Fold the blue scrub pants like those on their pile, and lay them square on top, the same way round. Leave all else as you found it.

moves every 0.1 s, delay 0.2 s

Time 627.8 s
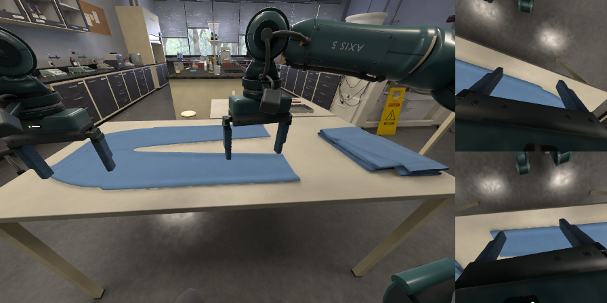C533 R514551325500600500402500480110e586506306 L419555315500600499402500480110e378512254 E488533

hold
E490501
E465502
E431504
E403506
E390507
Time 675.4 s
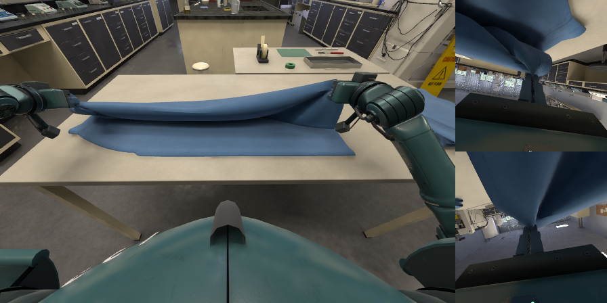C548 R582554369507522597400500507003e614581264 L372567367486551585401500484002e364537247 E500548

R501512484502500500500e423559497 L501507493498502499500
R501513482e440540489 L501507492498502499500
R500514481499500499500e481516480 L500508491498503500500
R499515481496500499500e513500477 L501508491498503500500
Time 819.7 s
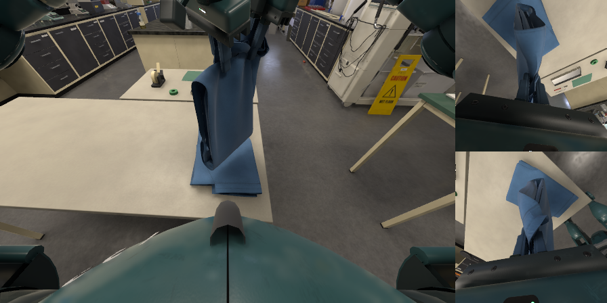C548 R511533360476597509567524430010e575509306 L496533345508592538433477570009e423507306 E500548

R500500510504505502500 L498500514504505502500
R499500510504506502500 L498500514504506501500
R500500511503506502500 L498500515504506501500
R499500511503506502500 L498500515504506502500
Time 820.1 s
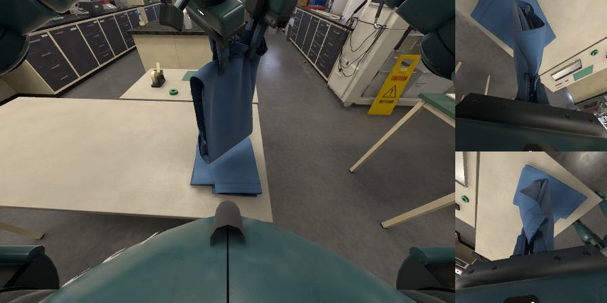C548 R511533364474595516561529427010e575510306 L495534351509590543439471574009e423508306 E500548

R499500511504506502500 L498500515504506502500
R499500511504506502500e501499499 L499500515504506502500
R500500511504506503500e502498499 L498500515504506502500
R500500511504506503500 L498500515504506502500
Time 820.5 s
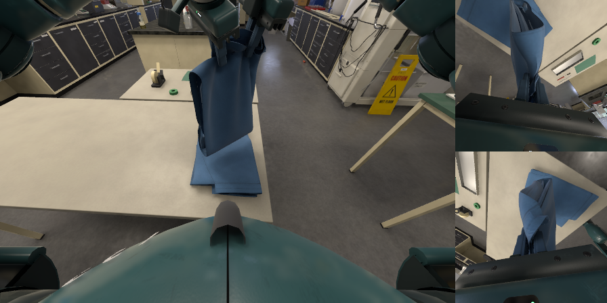C548 R511534369473594523554534423010e575510307 L494534358511588546447466577009e422510307 E500548

R500500511504506502500 L498500516505506502500e499500500
R499500512504506502500 L498500516505506502500e499500500
R499500512504506503500 L498499515504506502500e499501500
R500500511504506503500 L498500516504506502500
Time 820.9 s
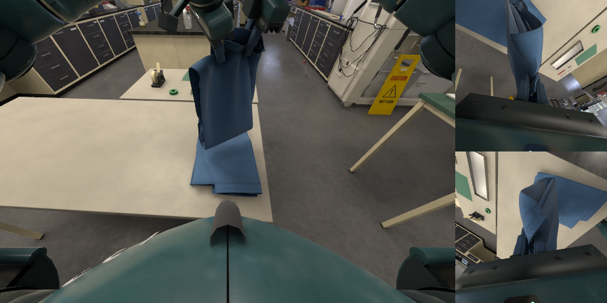C548 R511534374473591530547540421010e575510306 L493534364512586550454460579009e422511307 E500548

R500500511504506502500 L498500516504506502500
R500500511504506502500 L498500515504506502500
R499500511504506502500 L498500515504506501500
R500500511503506502500 L499500515505506502500
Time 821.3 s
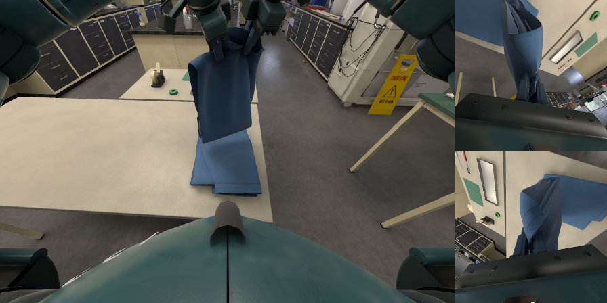C548 R511535379473589538539546420010e575511307 L492535371514583553462455581009e422512308 E500548

R500500511503506503500 L499499515505506502500
R500500511504506503500 L498500514504506502500
R500500511504506502500 L498500514504506501500
R500500510504505502500 L498500514504505502500
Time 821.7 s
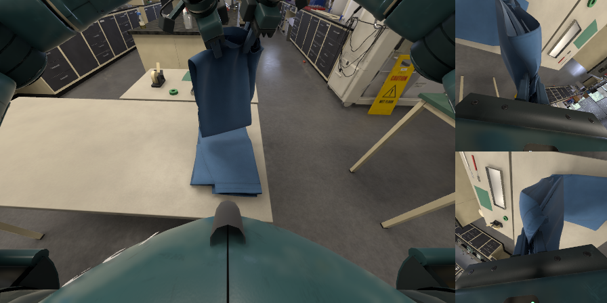C548 R511535385474585545529551419010e574511307 L491535379517580557471448581009e422513308 E500548

R500499510504505502500 L498499514504505502500
R501500510503505502500 L499500513504505502500
R500500510503505502500 L499500513504505502500
R499500509504505502500 L498500513504505501500
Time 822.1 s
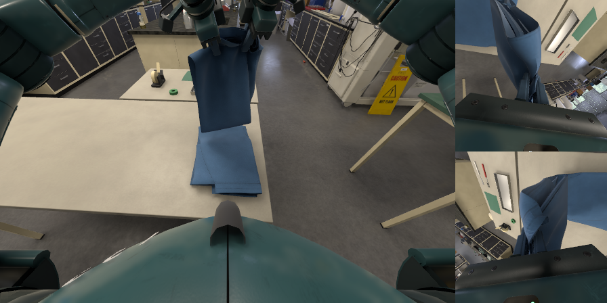C548 R511535389476582552522557420010e573512308 L490535385520578560479444580009e423515309 E500548

R500499509504505502500 L498500512503505501500
R500499509503505502500 L498499512503505502500
R500500508503505502500 L499499511503505502500
R500500508503505502500 L499500511503504501500
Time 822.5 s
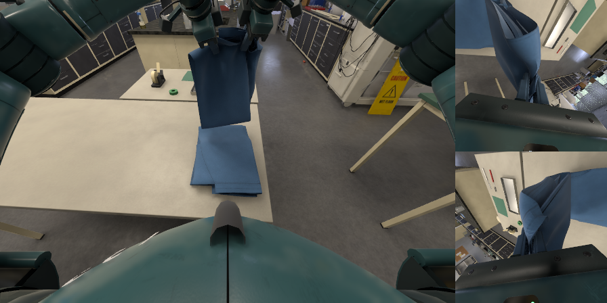C548 R511536394478579557514561422010e572513308 L490536391523575562486440579009e423517310 E500548

R501499507503504502500 L499500510503504501500
R500499507503504502500 L499500509503504501500
R500499507503504501500e498498499 L499500509503504501500
R500499506502503501500e497496499 L499499508503503501500
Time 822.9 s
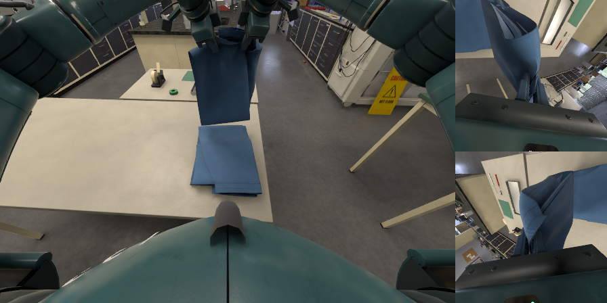C548 R511536397480576562508564424010e571513309 L489536395525573563492437577009e425518310 E500548

R500499505502503502500 L499499507503503501500
R501499504502503502500 L499499506502503501500
R501500503
R500499501 L500499501
